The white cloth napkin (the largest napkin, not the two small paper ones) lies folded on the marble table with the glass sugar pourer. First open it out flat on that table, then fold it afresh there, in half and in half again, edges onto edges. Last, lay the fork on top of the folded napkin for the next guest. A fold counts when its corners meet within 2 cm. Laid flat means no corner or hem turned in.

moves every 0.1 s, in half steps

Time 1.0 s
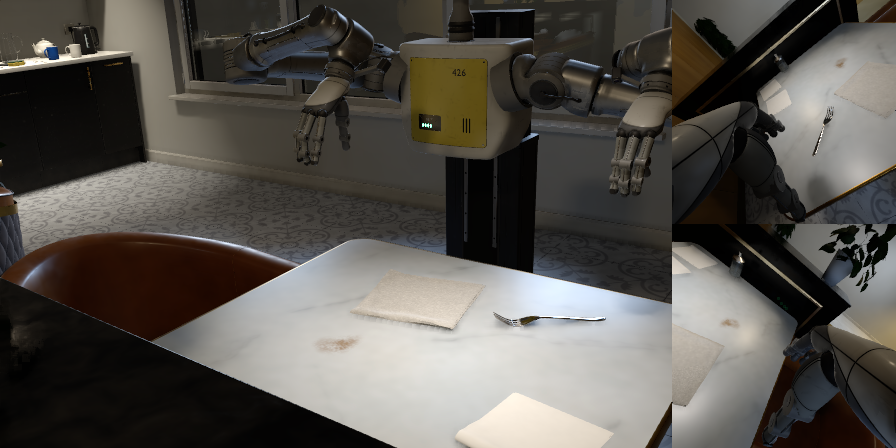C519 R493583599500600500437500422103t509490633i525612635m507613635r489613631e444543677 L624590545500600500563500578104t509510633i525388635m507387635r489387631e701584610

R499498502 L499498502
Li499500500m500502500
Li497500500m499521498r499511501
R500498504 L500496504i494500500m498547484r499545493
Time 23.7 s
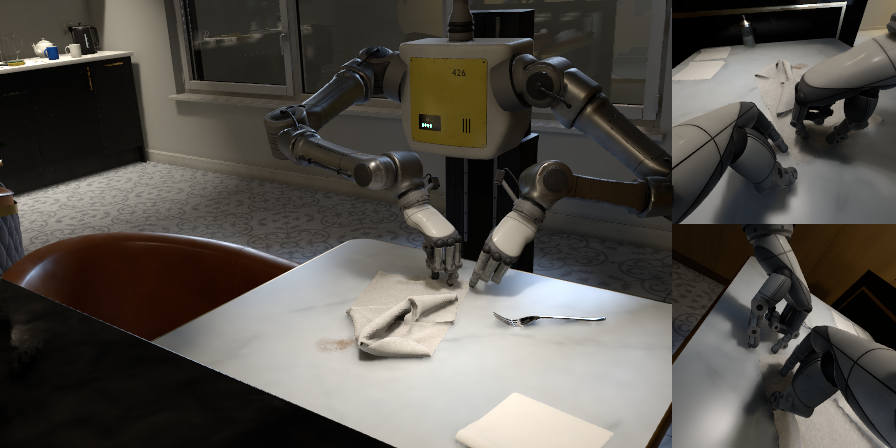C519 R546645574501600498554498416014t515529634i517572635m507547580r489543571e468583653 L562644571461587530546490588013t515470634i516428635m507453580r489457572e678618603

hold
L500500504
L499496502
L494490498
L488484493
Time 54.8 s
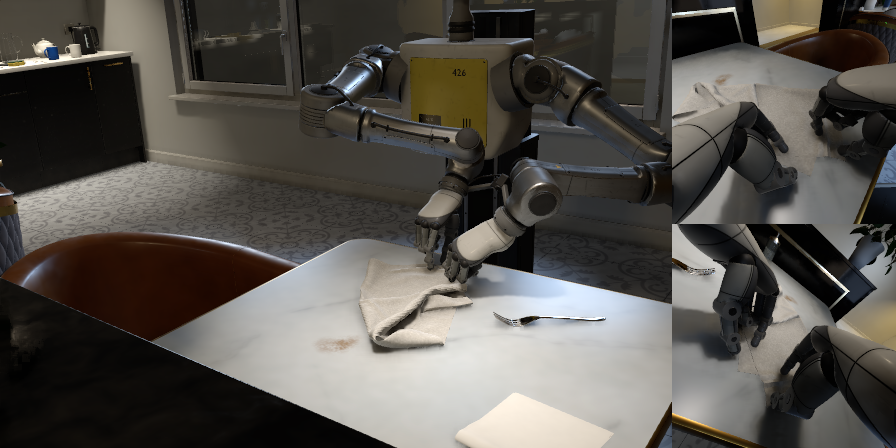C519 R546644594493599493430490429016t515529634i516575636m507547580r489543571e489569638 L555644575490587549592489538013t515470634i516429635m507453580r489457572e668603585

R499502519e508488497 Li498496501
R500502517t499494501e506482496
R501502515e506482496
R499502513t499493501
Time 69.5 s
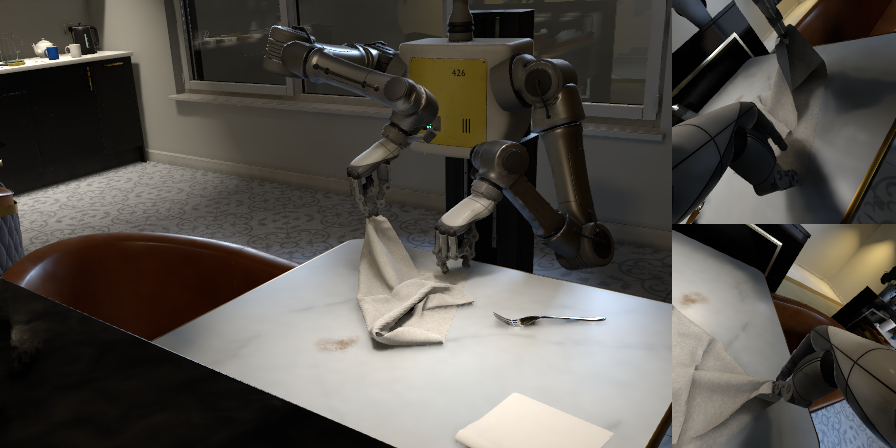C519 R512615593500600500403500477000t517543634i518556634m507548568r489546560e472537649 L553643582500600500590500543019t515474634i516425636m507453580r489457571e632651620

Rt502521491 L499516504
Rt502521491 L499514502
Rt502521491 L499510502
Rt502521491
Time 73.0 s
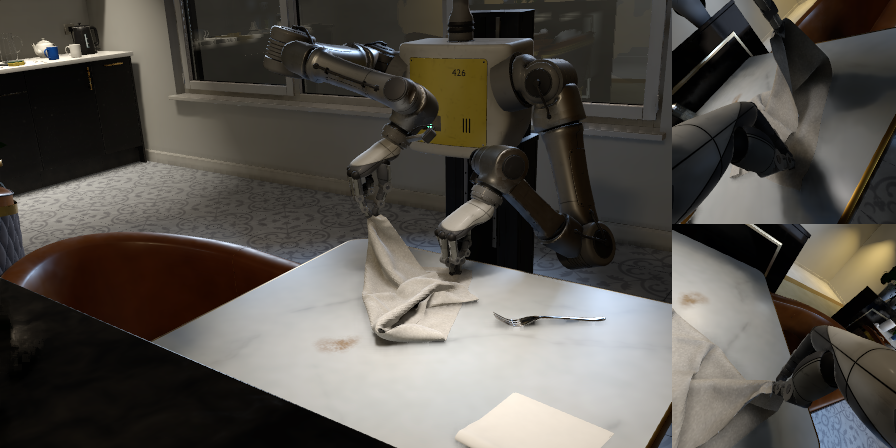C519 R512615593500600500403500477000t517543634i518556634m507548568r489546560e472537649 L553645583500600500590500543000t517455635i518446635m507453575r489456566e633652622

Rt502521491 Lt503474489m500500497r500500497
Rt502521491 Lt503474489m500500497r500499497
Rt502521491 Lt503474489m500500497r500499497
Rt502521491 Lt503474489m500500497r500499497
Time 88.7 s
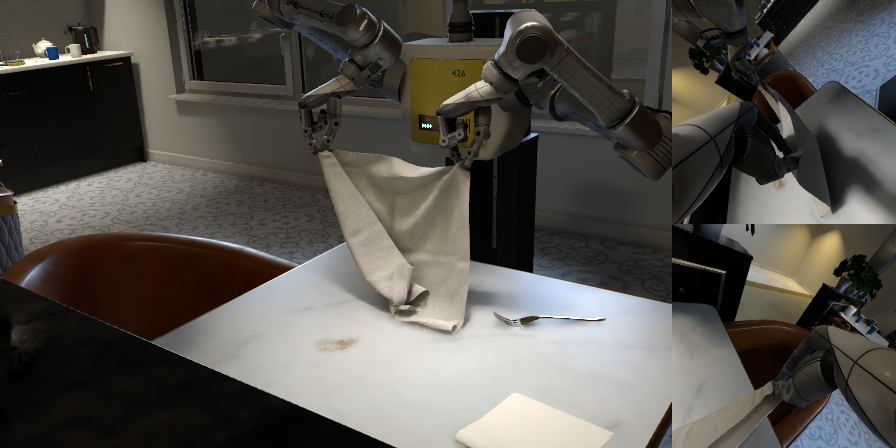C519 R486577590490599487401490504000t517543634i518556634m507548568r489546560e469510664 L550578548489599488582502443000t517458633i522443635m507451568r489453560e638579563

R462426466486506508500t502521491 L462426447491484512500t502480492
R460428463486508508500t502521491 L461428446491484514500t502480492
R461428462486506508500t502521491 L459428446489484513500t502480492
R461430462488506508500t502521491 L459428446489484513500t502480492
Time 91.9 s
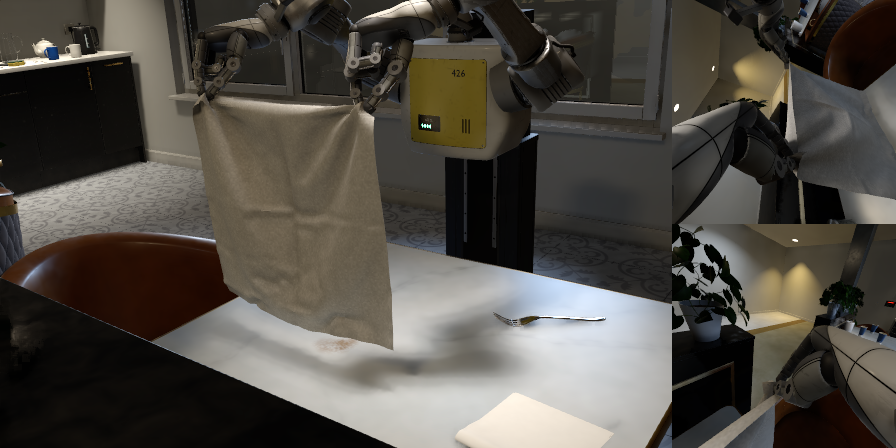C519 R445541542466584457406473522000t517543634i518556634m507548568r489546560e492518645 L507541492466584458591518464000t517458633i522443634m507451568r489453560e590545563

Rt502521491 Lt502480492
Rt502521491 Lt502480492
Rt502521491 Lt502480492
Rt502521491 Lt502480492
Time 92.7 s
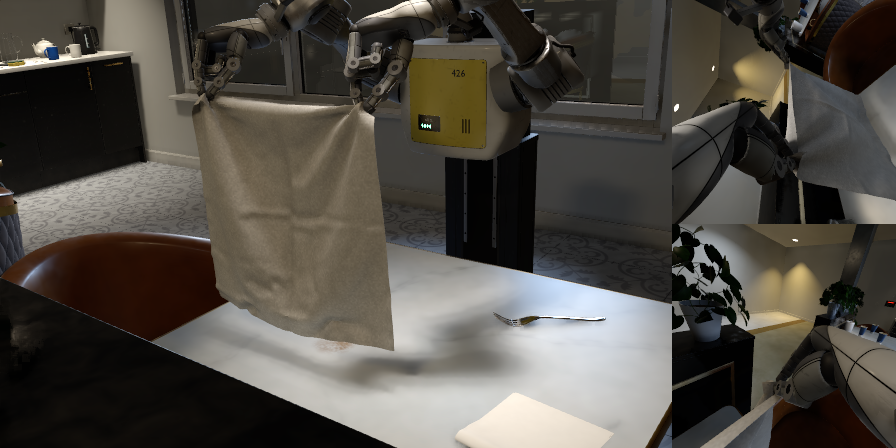C519 R445541542466584457406473522000t517543634i518556634m507548568r489546560e492518645 L507541492466584458591518464000t517458633i522443634m507451568r489453560e590545563

Rt502521491 Lt502480492
Rt502521491 Lt502480492
Rt502521491 Lt502480492
Rt502521491 Lt502480492
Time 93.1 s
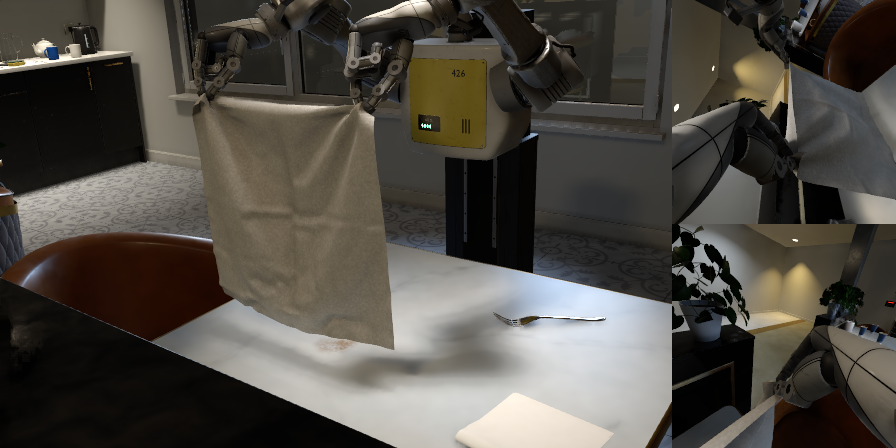C519 R445541542466584457406473522000t517543634i518556634m507548568r489546560e492518645 L507541492466584458591518464000t517458633i522443634m507451568r489453560e590545563

Rt502521491 Lt502480492
Rt502521491 Lt502480492
Rt502521491 Lt502480492
Rt502521491 Lt502480492
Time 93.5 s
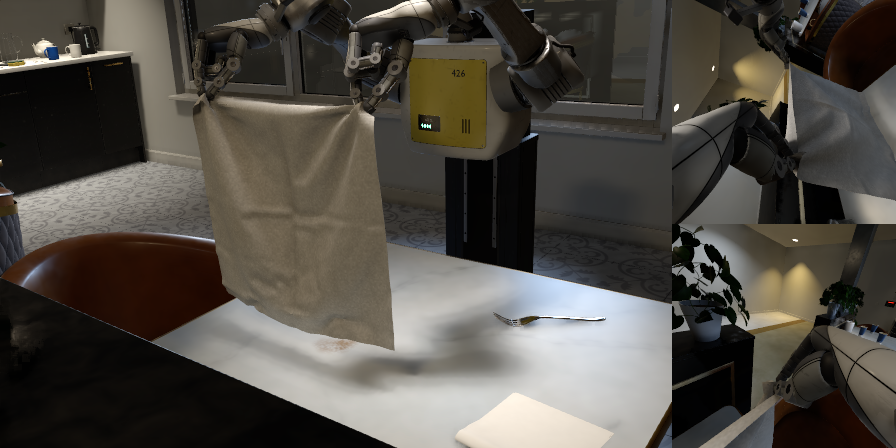C519 R445541542466584457406473522000t517543634i518556634m507548568r489546560e492518645 L507541492466584458591518464000t517458633i522443634m507451568r489453560e590545563

Rt502521491 Lt502480492
Rt502521491 Lt502480492
Rt502521491 Lt502480492
Rt502521491 Lt502480492
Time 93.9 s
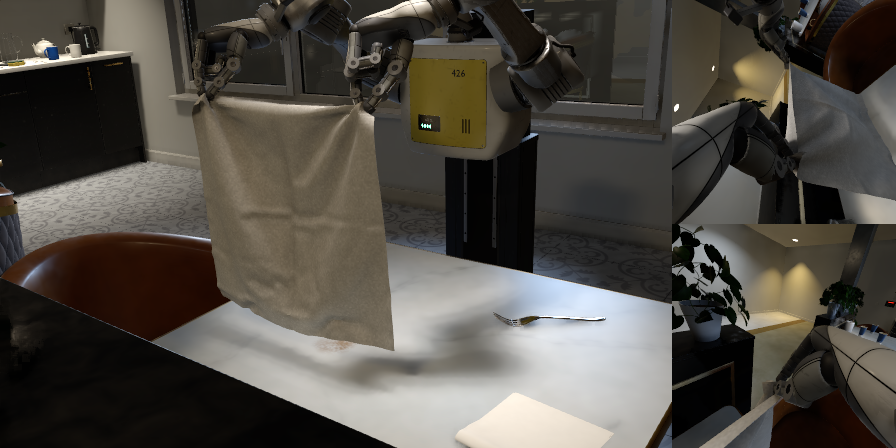C519 R445541542466584457406473522000t517543634i518556634m507548568r489546560e492518645 L507541492466584458591518464000t517458633i522443634m507451568r489453560e590545563

Rt502521491 Lt502480492
Rt502521491 Lt502480492
Rt502521491 Lt502480492
Rt502521491 Lt502480492
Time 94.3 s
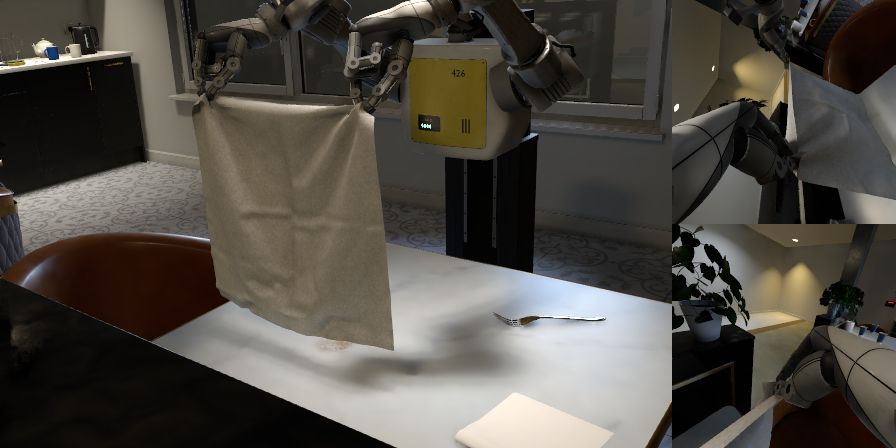C519 R445541542466584457406473522000t517543634i518556634m507548568r489546560e492518645 L507541492466584458591518464000t517458633i522443634m507451568r489453560e590545563

Rt502521491 Lt502480492
Rt502521491 Lt502480492
Rt502521491 Lt502480492
Rt502521491 Lt502480492
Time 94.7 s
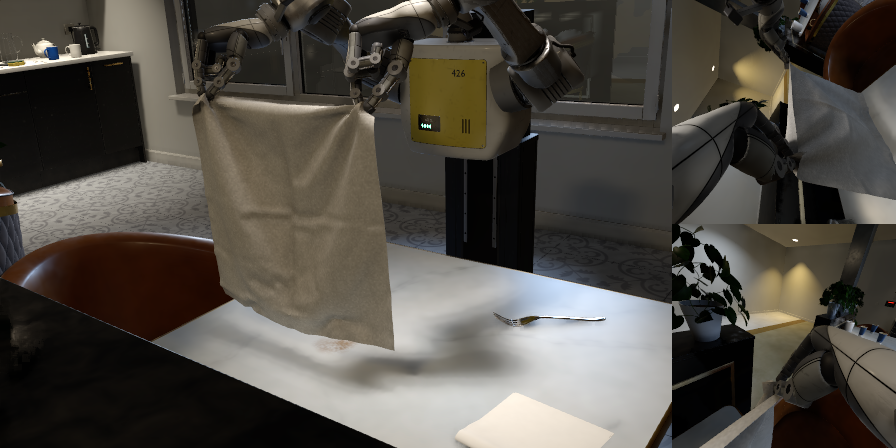C519 R445541542466584457406473522000t517543634i518556634m507548568r489546560e492518645 L507541492466584458591518464000t517458633i522443634m507451568r489453560e590545563

Rt502521491 Lt502480492
Rt502521491 Lt502480492
R500502506t502521491 L502502505t502480492
R500510506t502521491 L502508505t502480492
R500524506t502521491 L502522505t502480492
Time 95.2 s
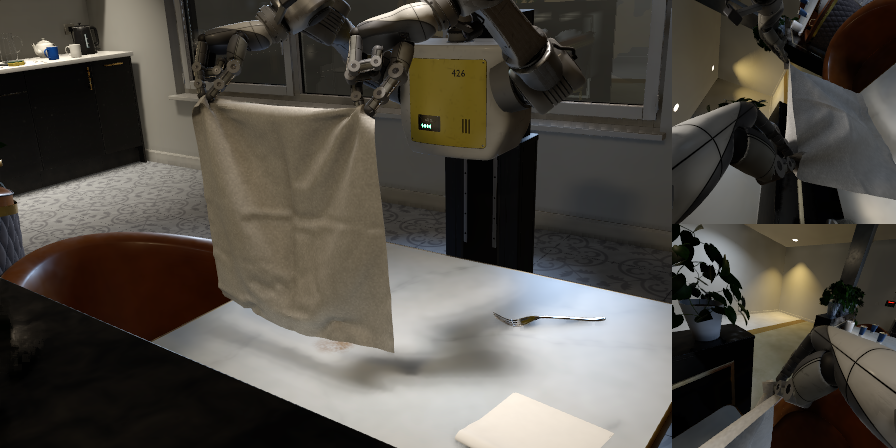C519 R445543542466584457406473522000t517543634i518556634m507548568r489546560e492518646 L508543492466584458591518464000t517458633i522443634m507451568r489453560e590546562

R500542506t502521491 L500538504t502480492
R504556512501500498500t502521491 L505556510500502500500t502480492
R513566522501504496500t502521491 L512566520501504496500t502480492
R525568535505508493500t502521491 L524570533503508493500t502480492
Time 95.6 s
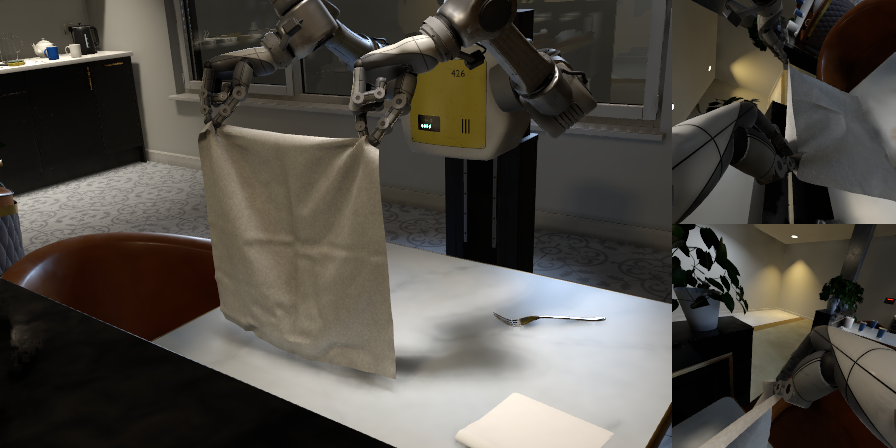C519 R446555544466584458406474523000t517543634i518556634m507548568r489546560e486520647 L509555494467585458591517462000t517458633i522443634m507451568r489453560e595556560

R535568548507510488500t502521491 L535568548506512490500t502480492
R541564556508512486500t502521491e469516509 L542564557507514488500t502480492
R543564561508514486500t502521491e469520508 L544562558508514486500t502480492
R544564560508514484500t502521491e476518506 L544564560508514486500t502480492
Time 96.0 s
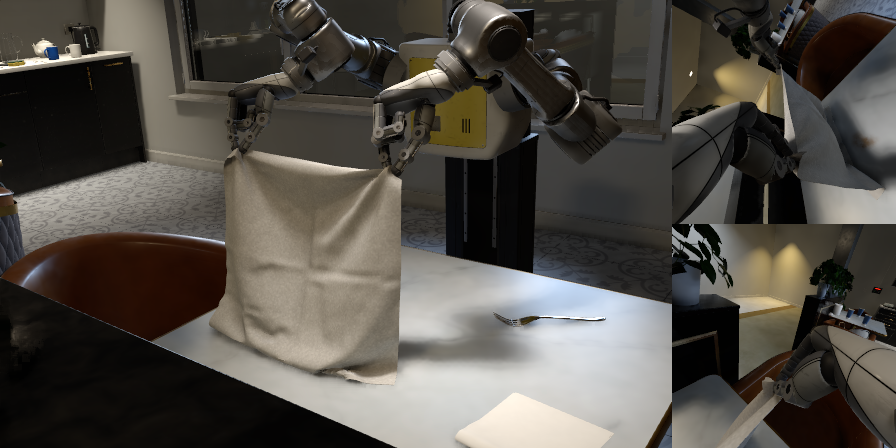C519 R455569555470589464407481530000t517543634i518556634m507548568r489546560e479521651 L518569505471589464589510455000t517458633i522443635m507451568r489453560e606569559

R542566557508514484500t502521491 L544564558508514486500t502480492
R544564558508514484500t502521491 L544564558508514486500t502480492
R544564560508516484500t502521491 L544564558509516486500t502480492
R544562560508518486500t502521491 L544564560509518486500t502480492
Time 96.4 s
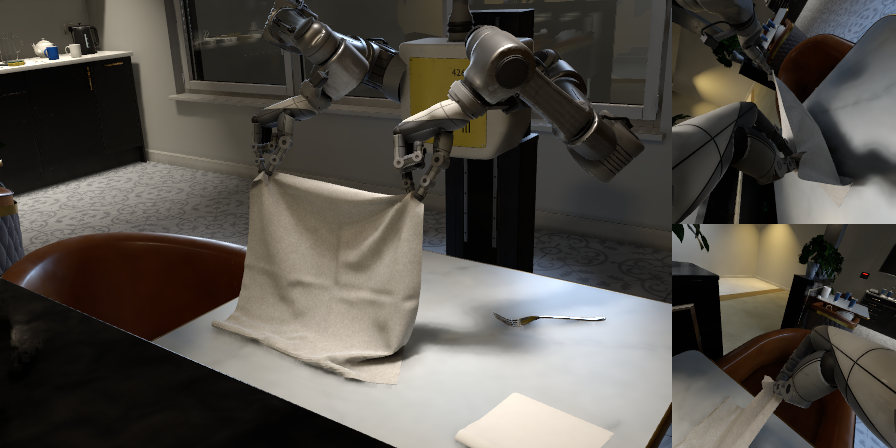C519 R464583567477593471409489539000t517543633i518556634m507548568r489546560e474523653 L527583516476593471584505446000t517458633i522443635m507451568r489453560e617579560

R546562558508520486500t502521491 L546562558508520486500t502480492
R546562558508522486500t502521491e501520492 L546560558508522486500t502480492
R546562558508522486500t502521491e511508489 L545562560508524486500t502480492
R546560558509524486500t502521491e512508490 L545562560509524486500t502480492
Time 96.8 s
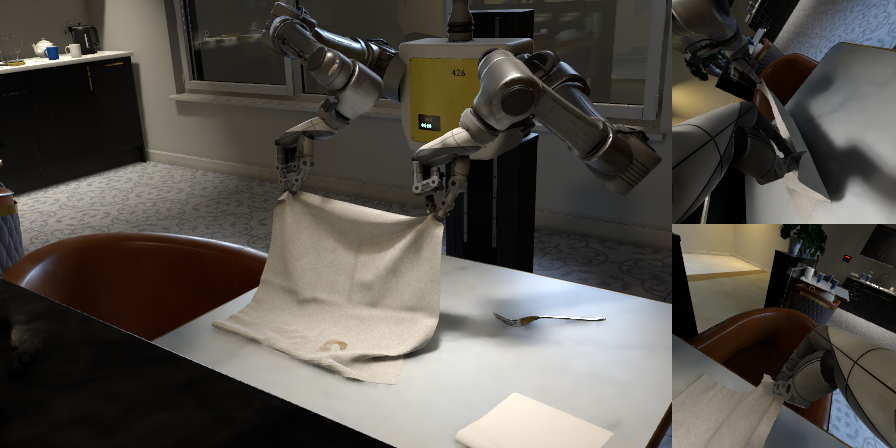C519 R474596579481596478415495552000t517543633i518556634m507548568r489546560e473526652 L537596528482596478575500434000t517458633i522443635m507451568r489453560e626586562

R545560560509524486500t502521491e511512489 L545560560509524488500t502480492
R545562560508522486500t502521491e506516490 L544560558507522488500t502480492e536522512
R545562560508522486500t502521491e497528490 L544562558508522486500t502480492
R545562560508524486500t502521491e491540490 L545562560508524486500t502480492
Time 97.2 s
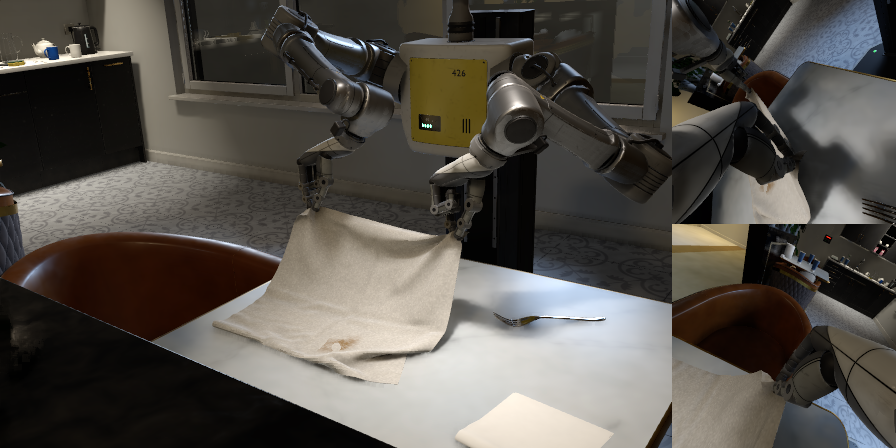C519 R484610591486598485424499565000t517543633i518556634m507548568r489546560e473528651 L547610540487598485564497423000t517457633i521443635m507451568r489453560e635591565

R546562558508524486500t502521491e490542492 L545560562507524488500t502480492
R544558558507522488500t502521491e501524492 L545556560507522488500t502480492
R543550555507518488500t502521491e503518493 L545550556509518488500t502480492
R540542552506516490500t502521491e498526493 L540544552508516490500t502480492
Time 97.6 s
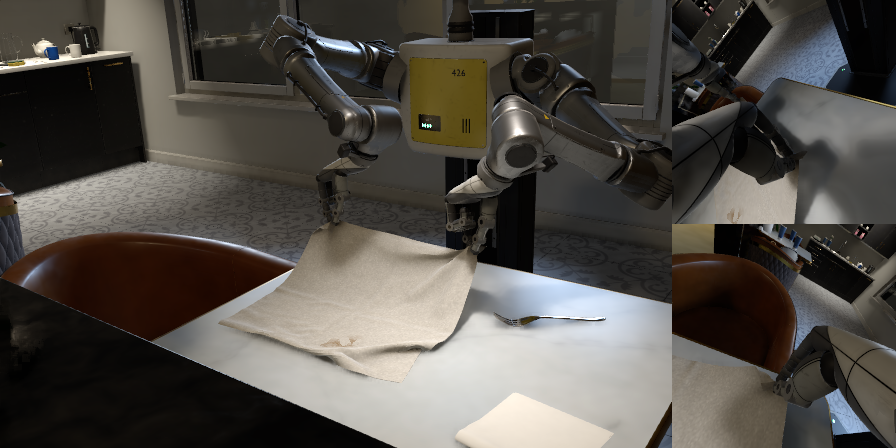C519 R493621603492599491434502575000t517543633i518556634m507548568r489546560e472533650 L556621552493599491552496415000t517457633i521443635m507451568r489453560e642596569

R537540548507514492500t502521491 L535538548507514494500t502480492
R534536545507512494500t502521491 L533534547507512494500t502480492
R535532543507510494500t502521491 L534532545507512494500t502480492
R535530543505510493500t502521491 L535532543507512494500t502480492
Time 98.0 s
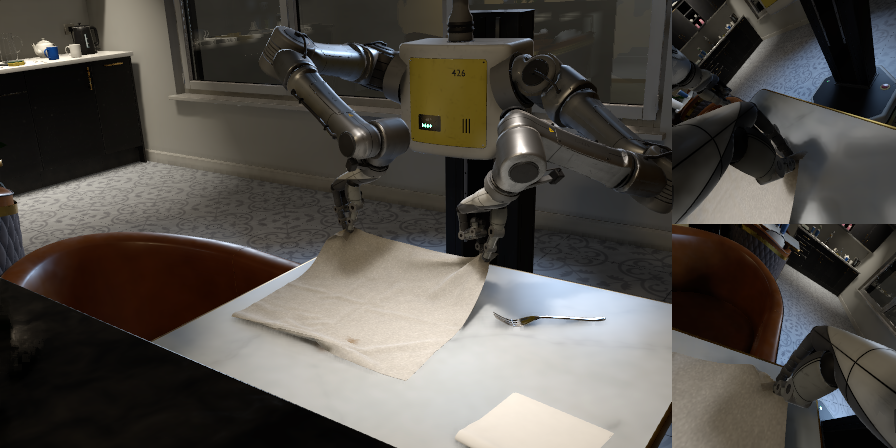C519 R500629612496600495441501580000t517543633i518556634m507548568r489546560e471539649 L564629561496600495544498410000t517457633i521443635m507451568r489453560e649599572

R534532545505510493500t502521491 L534530545507510494500t502480492
R532530544507510494500t502521491 L532528544504510495500t502480492
R528526539506510496500t502521491 L528526539504510495500t502480492
R522520532504508495500t502521491 L523520530504508495500t502480492
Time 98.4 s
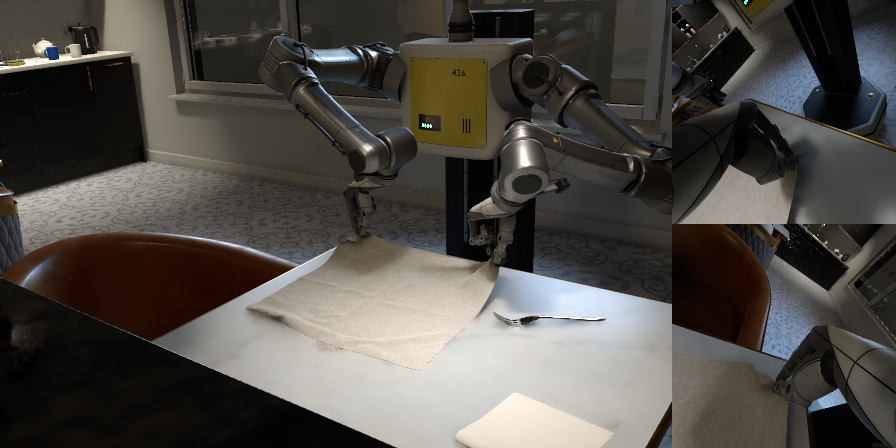C519 R507635620499600499446500584000t517543633i518556634m507548568r489546560e470544649 L570635569499600499537499407000t517457633i521443635m507451568r489453560e655602576

R516514521501506496500t502521491 L516512521503504497500t502480492
R508506514t502521491 L508506512t502480492
Rt502521491 Lt502480492
Rt502521491 Lt502480492
Rt502521491 Lt502480492
Rt502521491 Lt502480492
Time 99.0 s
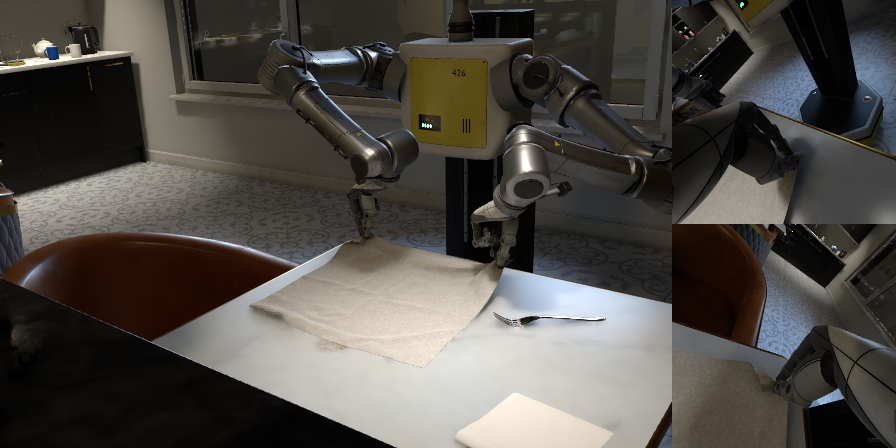C519 R508637622500600499448500585000t517543633i518556634m507548568r489546560e469546649 L572636571500600500536500407000t517457633i521443635m507451568r489453560e656602577

Rt502521491 L500498504t502480492
Rt502521491 Lt502480492
R499500497t502521491 Lt502480492
Rt502521491 Lt502480492
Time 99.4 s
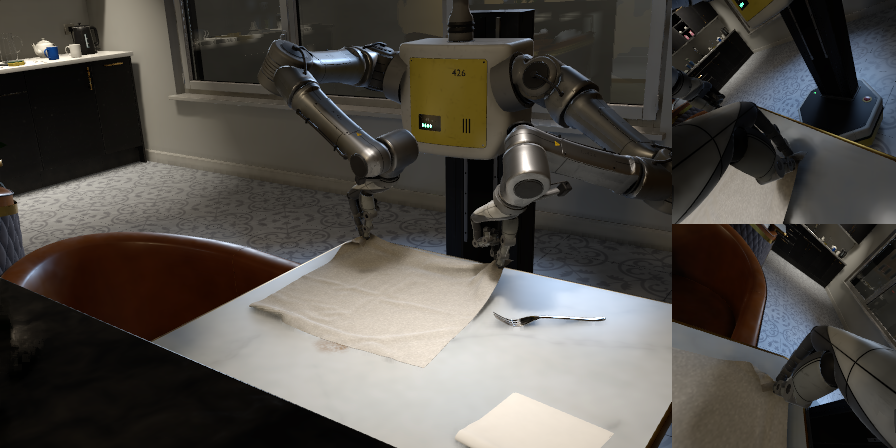C519 R508637621500600500448500585000t517543633i518556634m507548568r489546560e470546649 L572636571500600500536500407000t517457633i521443635m507451568r489453560e656602577

Rt502521491 Lt502480492
Rt502521491 Lt502480492
R501498503500500500500t502521491 Lt502480492
R500498504t502521491 Lt502480492
R511498517t502521491 L511498515t502480492
R521500529t502521491 L523498530t502480492
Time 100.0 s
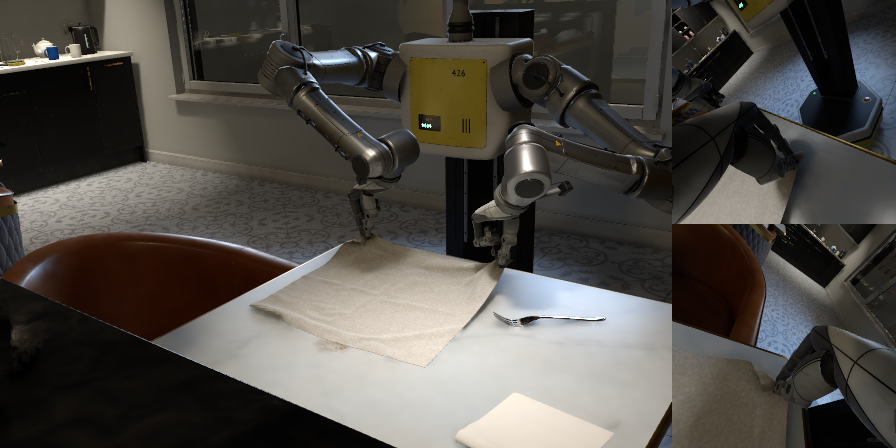C519 R510637623500600500448500585000t517543633i518556634m507548568r489546560e470546649 L573637573500600500537500407000t517457633i521443635m507451568r489453560e657602577

R528500539t502521491 L530500539t502480492
R528500539t502521491 L528500539t502480492
R520500527t502521491 L518500526t502480492
Rt502521491 Lt502480492
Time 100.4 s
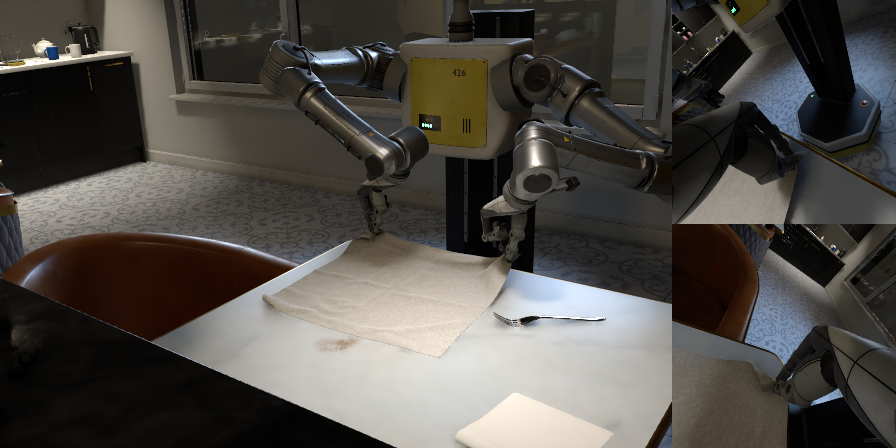C519 R515637629500600499448500585000t517543633i518556634m507548568r489546560e470546649 L578637579500600500536500407000t517457633i521443635m507451568r489453560e664601581

Rt502521491 Lt502480492
Rt502521491 Lt502480492
Rt502521491 Lt502480492
Rt502521491 Lt502480492
Rt502521491 L500498500t502480492
Rt502521491 Lt502480492
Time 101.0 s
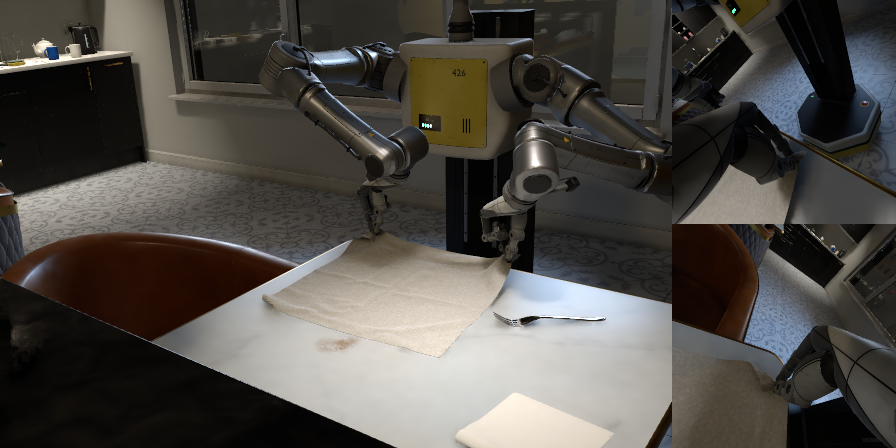C519 R514637629500600500448500585000t517543633i518556634m507548568r489546560e470546649 L578637579500600500536500407000t517457633i521443635m507451568r489453560e664601581

Rt502521491 L500498500t502480492
Rt502521491 Lt502480492
Rt502521491 Lt502480492
Rt502521491 Lt502480492
R499496502t502521491 L499496502t502480492
R496490499t502521491 L498490499t502480492
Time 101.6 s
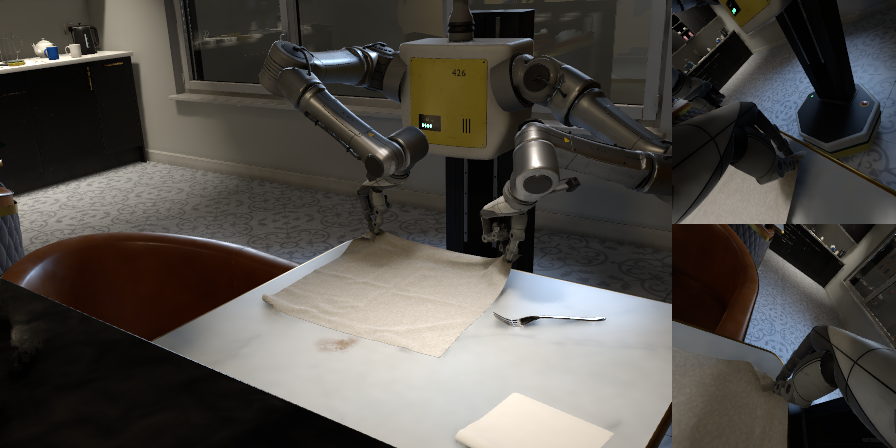C519 R514637629500600500448500585000t517543633i518556634m507548568r489546560e470546649 L578637579500600500536500407000t517457633i521443635m507451568r489453560e664601581

R493482495499498502500t502521491 L495480496499498502500t502480492
R491470490497494503500t502521491 L491468490497494503500t502480492
R487456484496492505500t502521491 L485456484496492505500t502480492
R480442479495490507500t502521491 L480442479496490505500t502480492
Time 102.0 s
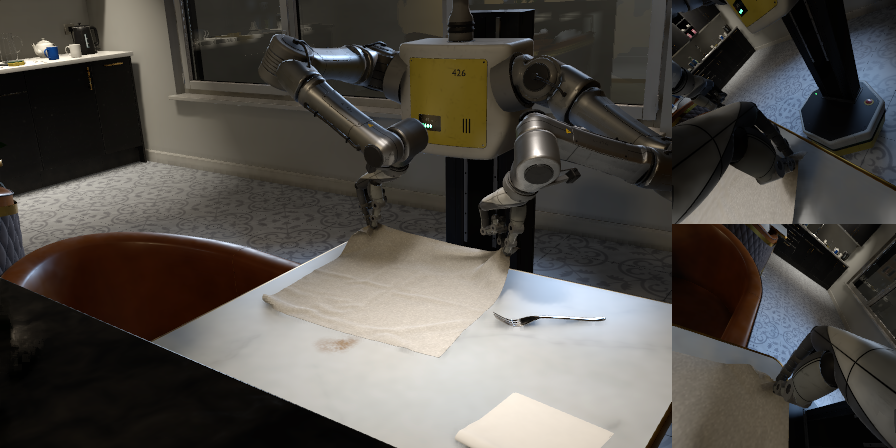C519 R513631627498600498445501583000t517543633i518556634m507548568r489546560e470542649 L576631576498600498540499408000t517457633i521443635m507451568r489453560e663599579

R476430474493488508500t502521491 L476428474493488506500t502480492
R474418468493486508500t502521491 L472416468493486508500t502480492
R471408465492484510500t502521491e513426516 L471408465492486510500t502480492
R467406464492484510500t502521491e527406519 L469406463492484510500t502480492
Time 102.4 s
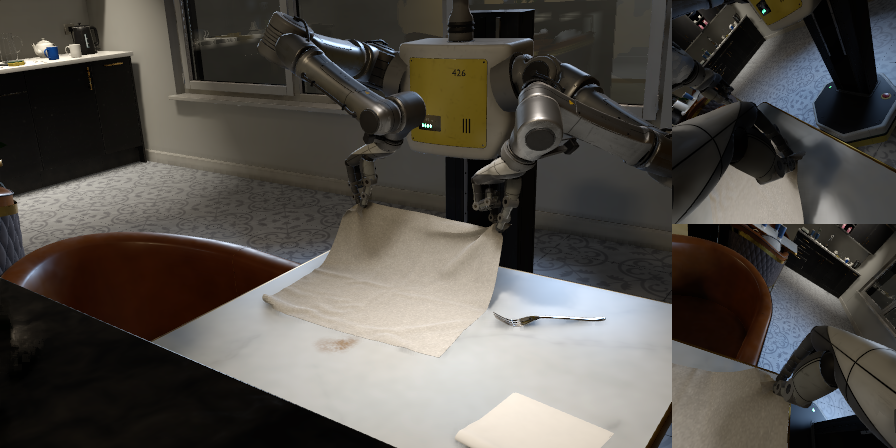C519 R507615620493600493437501578000t517543633i518556634m507548568r489546560e471529652 L570615569493600493548497412000t517457633i521443635m507451568r489453560e660592574

R468404462490484509500t502521491e527408523 L468404462490484509500t502480492
R468404462490484509500t502521491e522422526 L467404464490484509500t502480492
R466406461491484512500t502521491e529424526 L466404461492482510500t502480492
R464408459491484512500t502521491e529430526 L464408459491482512500t502480492
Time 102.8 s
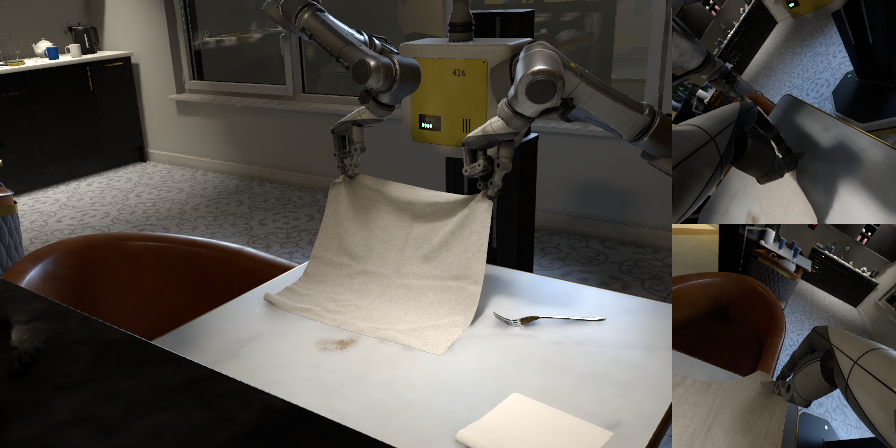C519 R499596611488598486428501570000t517543634i518556634m507548568r489546560e476510658 L563595560488598486559496419000t517457633i521443635m507451568r489453560e654583569

R463410456491482512500t502521491e523444524 L461412455491482512500t502480492
R458414452491480514500t502521491 L458414452491482514500t502480492
R454420448492478516500t502521491 L454418448490480515500t502480492
R452424445492476521500t502521491 L452424445489480517500t502480492
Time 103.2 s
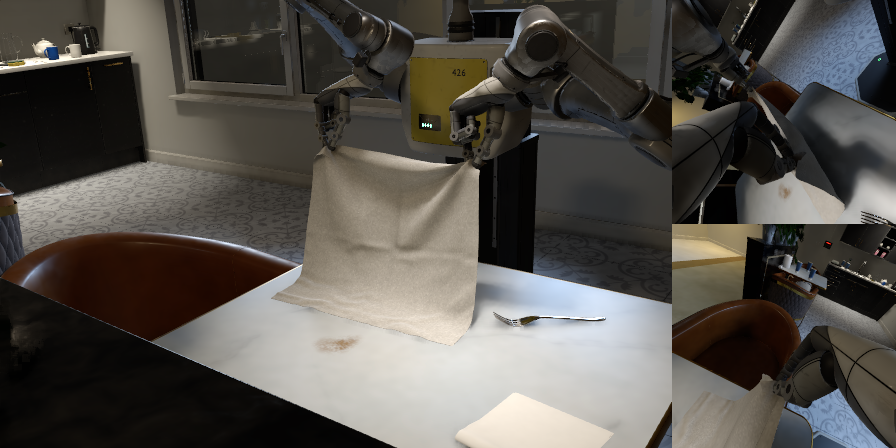C519 R491578600482596479419498559000t517543634i518556634m507548568r489546560e480500663 L554577549482596479569497428000t517457633i521443635m507451568r489453560e645575564

R452428441491474522500t502521491 L450428440490478520500t502480492
R451432438490474522500t502521491 L449432438490478522500t502480492
R449436438490474522500t502521491 L447436437490478522500t502480492
R445438436491472524500t502521491 L445438436488478521500t502480492
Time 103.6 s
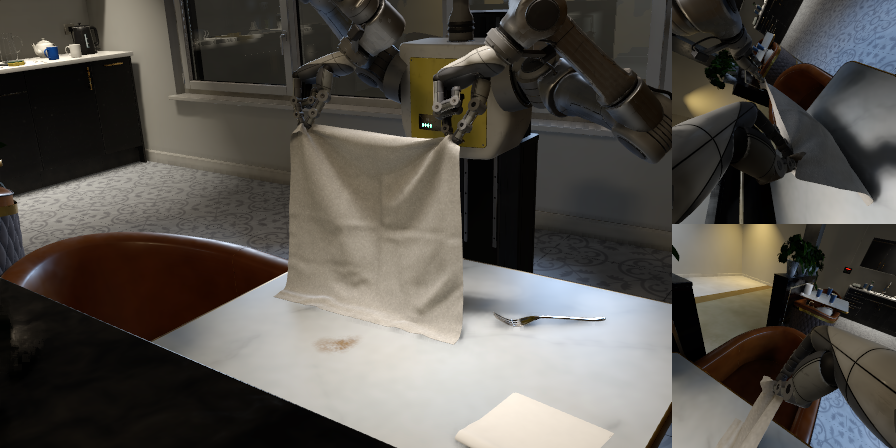C519 R480563586473591469411488544000t517543634i518556634m507548568r489546560e483496665 L543563536473591470579504439000t517457634i522443635m507451568r489453560e636571561

R443442435491472524500t502521491 L443440435488478521500t502480492
R442446433491474522500t502521491 L442444433488478521500t502480492i500519491
R441452430490476522500t502521491 L441452430490478522500t502480492
R442462428490478522500t502521491 L440462428490480520500t502480492
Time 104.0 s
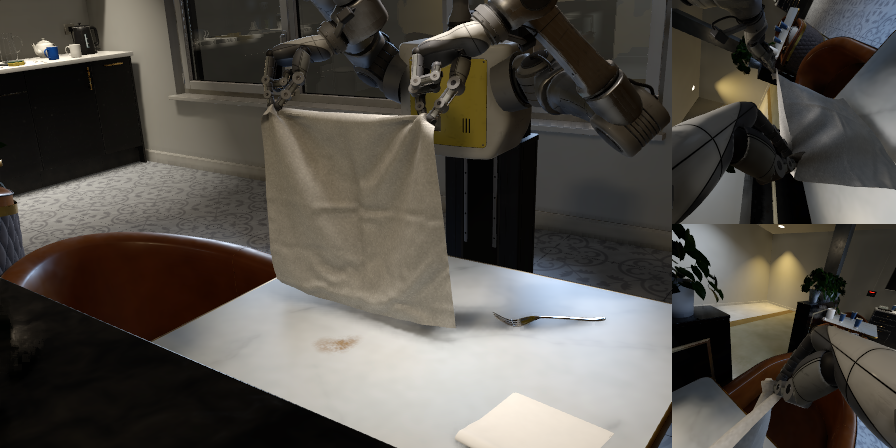C519 R468551571466585460407476528000t517543634i518556634m507548568r489546560e484495665 L531551521466585460587512452000t517458634i520443634m507451568r489453560e625567559

R440472428490482520500t502521491 L440470428488484519500t502480492
R438480427490486520500t502521491 L438476427487488518500t502480491
R438488427489490517500t502521491 L438486427487490517500t502480491
R440496428489490517500t502521491 L440494428490490515500t502480491
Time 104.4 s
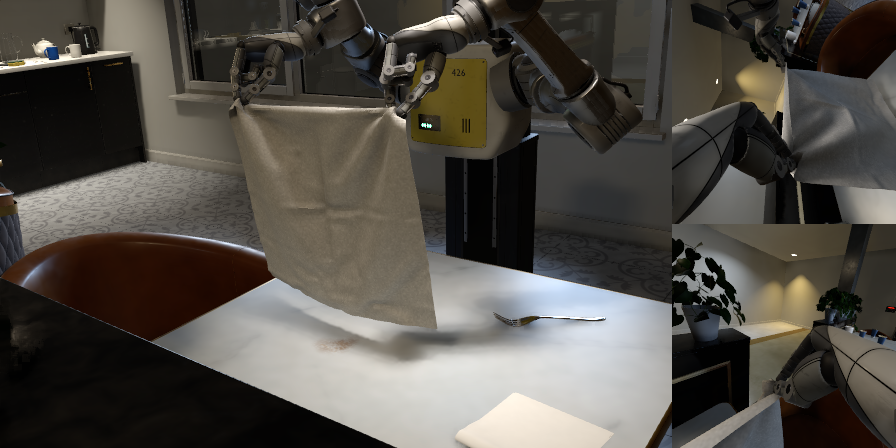C519 R455546555460578452408465520000t517543633i518556634m507548568r489546560e485501659 L518546505460578452589520458000t517458634i519444634m507451568r489453560e613564558

R440500428489492517500t502521491 L440498428490490515500t502479492
R440502428490492515500t502521491 L440500428489492517500t502479492
R442504433491492514500t502521491 L445502432490492515500t502479492
R448504439489492513500t502521491 L450502440489492513500t502479492
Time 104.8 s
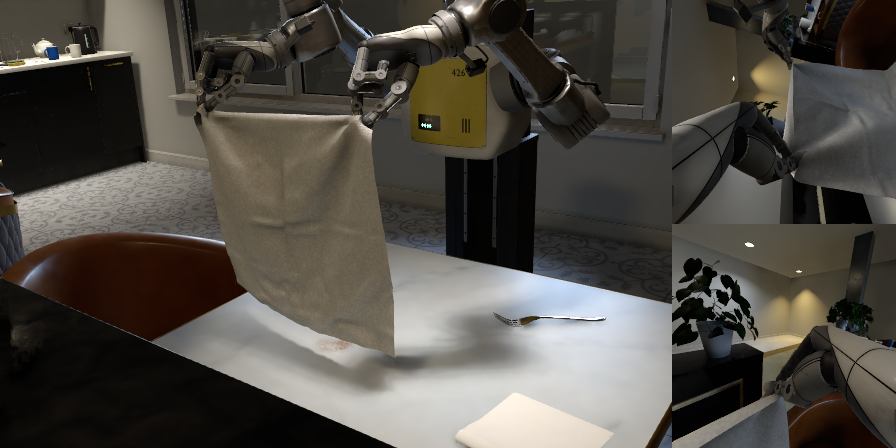C519 R443546539455571446411457517000t517543633i518556634m507548568r489546560e488513650 L506546489455571446588528462000t517458634i519444634m507451568r489453560e599561560

R457502451491494514500t502521491 L457502451489492511500t502479492
R465502463492494510500t502521491 L466502461492494510500t502479491
R476502474493496508500t502521491 L477500472495496507500t502479491i503519491
R484504485t502521491 L485500484t502479491
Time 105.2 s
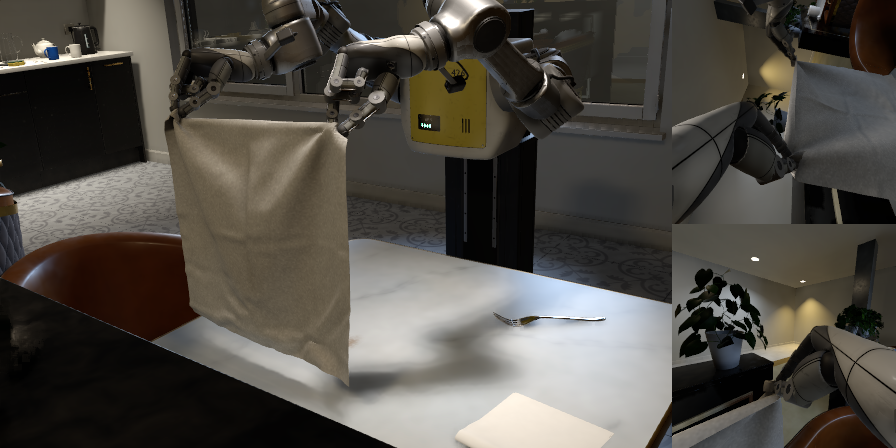C519 R435546530453566441414452516000t517543634i518556634m507548568r489546560e492524643 L498546479452566442588532464000t517458634i518444634m507451568r489453560e589556562

R491504495t502521491 L492500493497498503500t502479492
Rt502521491 Lt502479492
Rt502521492 Lt502479492
Rt502521492 Lt502479491
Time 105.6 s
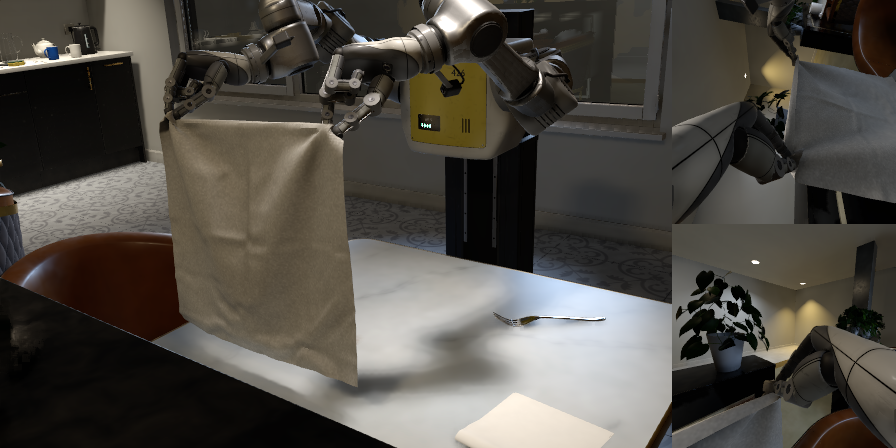C519 R434546528452565441414451516000t517543633i518556634m507548568r489546560e493527641 L497546478452564441588533464000t517458634i518444634m507451568r489453560e588555562

Rt502521491 Lt502479491
R500500506t502521491 Lt502479491
Rt502521491 Lt502479491
Rt502521491 Lt502479491
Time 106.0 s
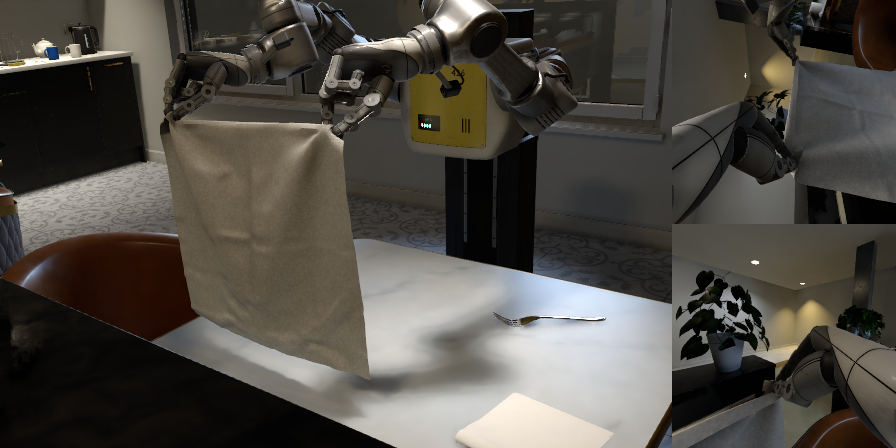C519 R433546528452565440414451516000t517543634i518556634m507548568r489546560e494527641 L497546478452564441588533464000t517458634i518444634m507451568r489453560e588555562

Rt502521491 L502496507t502479491
Rt502521491 Lt502479491
Rt502521491 Lt502479491
Rt502521491 Lt502479491
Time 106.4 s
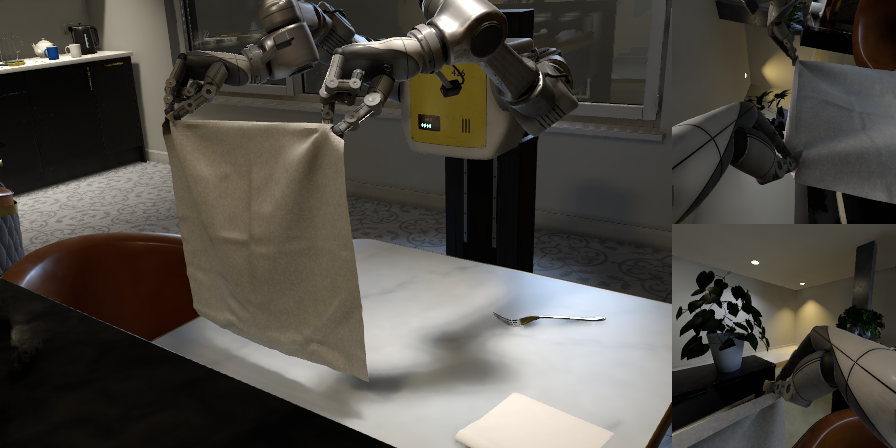C519 R434546528452564440414451516000t517543634i518556634m507548568r489546560e494527641 L497546478452564441588533464000t517458634i518444634m507451568r489453560e588556562

R501500509t502521491 L502500507t502479491
R509506516502498501500t502521491 L509504516501500498500t502479491
R517512528503498499500t502521491 L520514527503500497500t502479492
R533524547507500494500t502521491i503481491 L534526545507500494500t502479492
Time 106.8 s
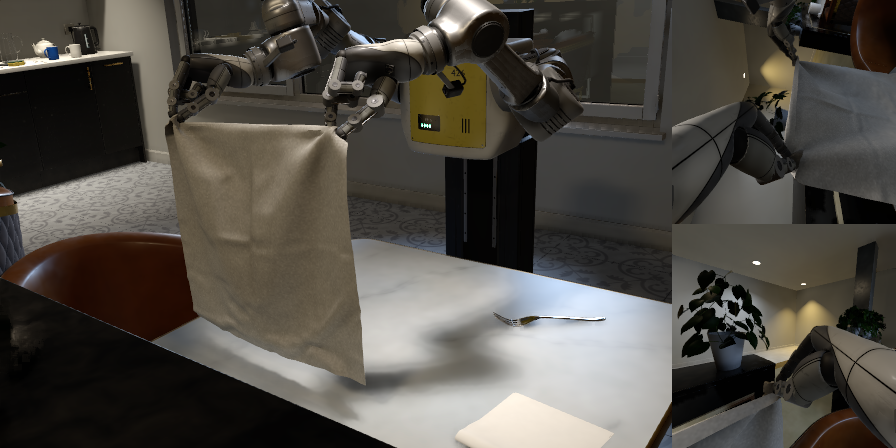C519 R435548530453565440414451515000t517543634i518556634m507548568r489546560e491523644 L498548480453565441588532465000t517458634i518444634m507451568r489453560e591559561

R547538563510500491500t502522491 L545538560509500493500t502479491
R554546572512500492500t502522491 L553546569510500491500t502479491
R556550573512500490500t502521491 L555550570512500492500t502479491
R552552571512502490500t502521491 L553552569512500492500t502479491
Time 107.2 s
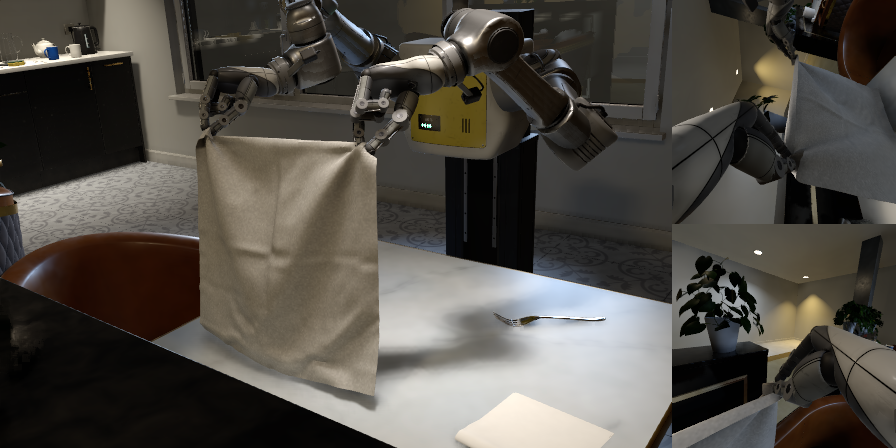C519 R446557543456571444412455512000t517543634i520556634m507548568r489546560e485511653 L509557493457571445590529467000t517458634i518444634m507451568r489453560e607573560

R551554569513502488500t502521491 L553554568512502490500t502479491
R551556567512510485500t502521491 L551556567511510487500t502479491
R550560566510520480500t502521491 L550558564511518483500t502479491
R549564562509526478500t502521491 L549562562510524480500t502479491
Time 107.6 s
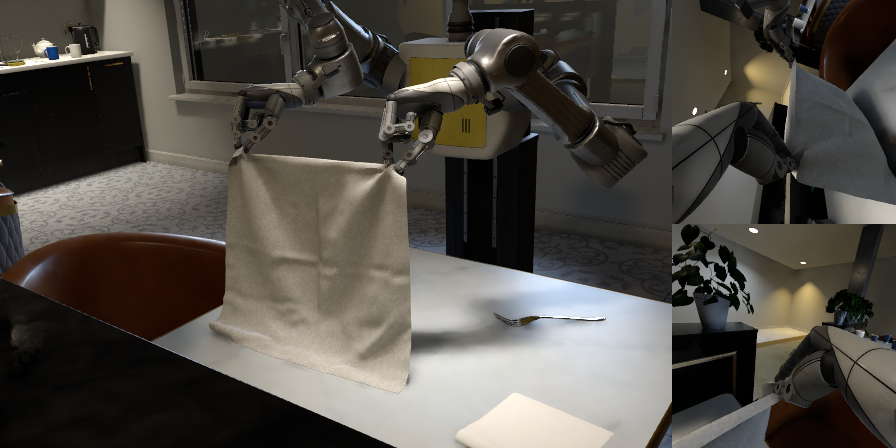C519 R456569557460578452409462515000t517543634i520556634m507548568r489546560e483507656 L520569507460578452590523464000t517458634i518444634m507451568r489453560e620582561

R548568559509528476500t502521491 L548566559509526478500t502479491
R546570558509530476500t502521491 L546568558509526476500t502479491
R546570558507530475500t502521491 L546566558509526476500t502479491
R546568558507530475500t502521491 L545566560509528476500t502479492
